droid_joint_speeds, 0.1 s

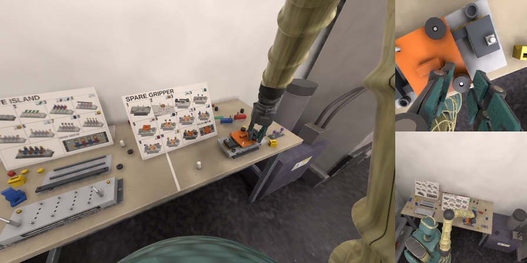R joints 160 -12 -13 121 23 -44 170, 608 -263 98, 0 0 -100, -27 -96 0, 30. Torso joints 501. Base. Camera 137 0 501, 78 1 -63, 1 -100 0

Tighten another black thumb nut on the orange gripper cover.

[0.08, 0.42, 0.27, -0.02, -0.67, 0.12, -1.30, 0.67, 0.000, 0.000, 0.000, 0.00]
